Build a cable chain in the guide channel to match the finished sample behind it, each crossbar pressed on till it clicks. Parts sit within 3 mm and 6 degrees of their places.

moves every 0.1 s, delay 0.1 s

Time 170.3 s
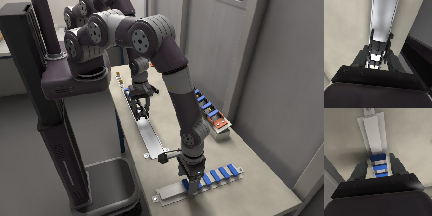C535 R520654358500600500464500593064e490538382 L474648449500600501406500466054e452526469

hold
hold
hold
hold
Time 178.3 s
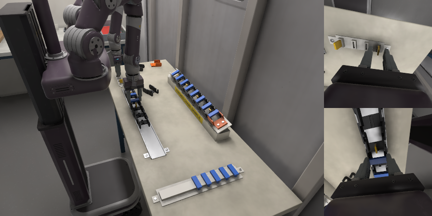C535 R462653480500600500407500464047e465527484 L426657564500600500467500594032e434531577

hold
R500499499 L500499499
hold
hold
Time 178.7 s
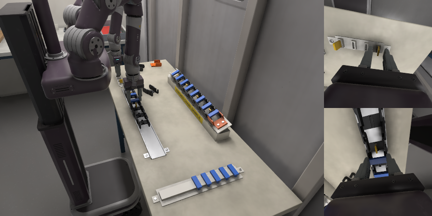C535 R462653480500600500407500464047e465526484 L426657564500600500467500594032e434532577

hold
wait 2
R499500499500500500517
L500499498500500500468
hold
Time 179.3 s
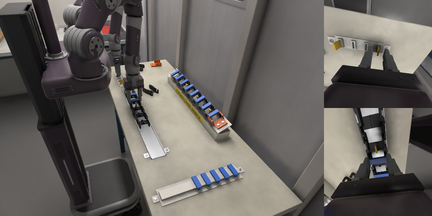C535 R462653480500600500407500464064e464527484 L426657564500600500467500594032e434532577

L500499499
hold
R500498498 L500497499
R501490495500501500500 L500489498
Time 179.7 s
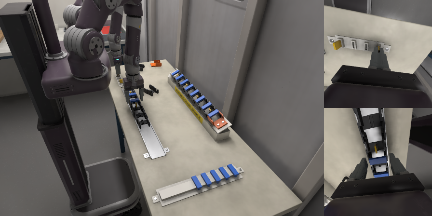C535 R462653480500600500407500464064e465526484 L426657564500600500467500594002e434531577

R504483489500504500500 L501479497500501500500
R513485473500510500500 L509470488500505500500
R523491457500516500500 L519467477500509500500
R529496446500520500500 L531475465500515500500
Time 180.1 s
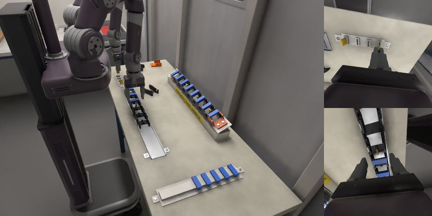C535 R465648475500600500404500472064e468521478 L428649563500600500470500595002e435523572

R530499443500521499500 L541486456500520500500
R531501443499521499500 L544494449499522499500
R532502443499521499500 L543498447499522499500
R532502443499521499500 L540500445499523499500
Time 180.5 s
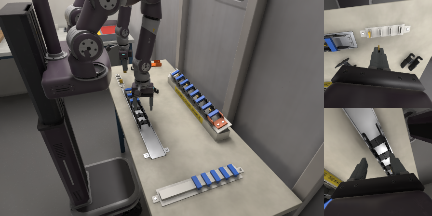C535 R478648451499600501400499502064e486521454 L444642545499600501496499600002e451515548

R532500444499521499500 L536499442498523499500
R532499445498522499500 L533499440498523499500
R532498447498521500500 L529500440499523499500
R532497449499520500500 L525500441499523499500
